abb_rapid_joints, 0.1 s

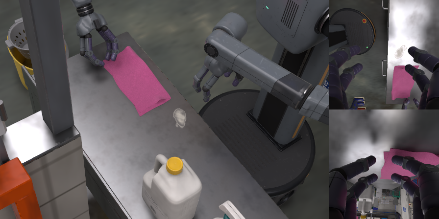R joints 70 72 -92 75 -48 71 -18, 613 -340 882, 1 65 -76, -99 -8 -8, 32, tips 22 -25 175, 22 25 175, -22 25 175, -22 -25 175. L joints 99 48 -91 119 -82 92 71, 425 60 1040, 0 0 -100, 100 -1 0, 99, tips 22 59 176, 22 -59 176, -22 -59 176, -22 59 176. Torso joints 635. Camera 1271 787 2453, -37 -43 -82, -82 58 7
T_ROB_R: MoveAbsJ [70.3,71.6,-91.9,75.5,-47.8,70.8,-17.9], vmax, fine, tool0;
T_ROB_R: g_MoveTo 31.6;
T_ROB_R: Set_thumb [22.2,-25.4,175.2];
T_ROB_R: Set_index [22.1,25.4,175.3];
T_ROB_R: Set_middle [-22.1,24.9,175.1];
T_ROB_R: Set_ring [-22.1,-24.8,175.2];
T_ROB_L: MoveAbsJ [99.1,47.8,-91.0,119.5,-81.8,92.1,70.9], vmax, fine, tool0;
T_ROB_L: g_MoveTo 99.3;
T_ROB_L: Set_thumb [22.2,59.4,175.9];
T_ROB_L: Set_index [22.1,-59.1,176.1];
T_ROB_L: Set_middle [-22.1,-59.2,175.8];
T_ROB_L: Set_ring [-22.1,59.0,175.6];
Set_torso [635.3];

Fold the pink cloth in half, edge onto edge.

T_ROB_R: MoveAbsJ [71.0,69.1,-92.3,72.5,-49.3,77.6,-21.3], vmax, fine, tool0;
T_ROB_R: g_MoveTo 29.4;
T_ROB_R: Set_thumb [22.2,-24.4,176.2];
T_ROB_R: Set_index [22.1,24.4,176.3];
T_ROB_R: Set_middle [-22.1,24.9,176.1];
T_ROB_R: Set_ring [-22.1,-24.8,176.2];
T_ROB_L: MoveAbsJ [99.1,47.8,-91.1,119.4,-81.8,92.0,70.9], vmax, fine, tool0;
T_ROB_L: g_MoveTo 99.9;
T_ROB_L: Set_thumb [22.2,59.1,175.8];
T_ROB_L: Set_index [22.1,-59.2,176.1];
T_ROB_L: Set_middle [-22.1,-59.5,175.8];
T_ROB_L: Set_ring [-22.1,58.6,175.6];
